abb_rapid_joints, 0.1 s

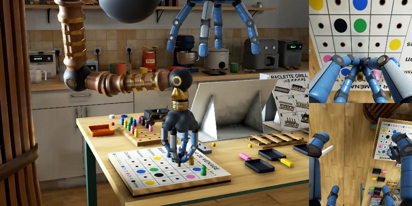R joints 11 68 -68 104 72 -115 -5, 580 92 477, 0 0 -100, 0 100 0, 195, tips 0 -110 179, 109 0 179, 0 109 179, -109 0 179. L joints -52 -22 51 113 17 -98 -1, 433 347 61, 0 0 -100, -99 11 0, 12, tips 0 15 178, 16 0 178, 0 -17 179, -16 0 178. Torso joints 650. Camera 748 -871 551, -31 92 -23, 95 32 0
T_ROB_R: MoveAbsJ [10.8,68.2,-67.9,103.8,72.1,-115.4,-5.4], vmax, fine, tool0;
T_ROB_R: g_MoveTo 195.4;
T_ROB_R: Set_thumb [0.0,-109.6,178.9];
T_ROB_R: Set_index [109.4,-0.1,179.0];
T_ROB_R: Set_middle [0.0,109.4,179.0];
T_ROB_R: Set_ring [-109.4,-0.1,179.0];
T_ROB_L: MoveAbsJ [-51.7,-22.1,50.9,113.2,17.1,-98.4,-0.8], vmax, fine, tool0;
T_ROB_L: g_MoveTo 12.4;
T_ROB_L: Set_thumb [0.0,14.9,178.3];
T_ROB_L: Set_index [16.2,-0.3,177.5];
T_ROB_L: Set_middle [-0.3,-17.2,178.5];
T_ROB_L: Set_ring [-16.1,0.1,177.9];
Set_torso [650.3];

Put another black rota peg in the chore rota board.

T_ROB_L: MoveAbsJ [-51.5,-22.2,50.2,112.1,17.0,-97.1,-0.8], vmax, fine, tool0;
T_ROB_L: g_MoveTo 0.5;
T_ROB_L: Set_thumb [0.0,-2.1,168.3];
T_ROB_L: Set_index [-3.8,1.7,165.5];
T_ROB_L: Set_middle [0.7,8.8,162.5];
T_ROB_L: Set_ring [5.9,-1.9,163.9];
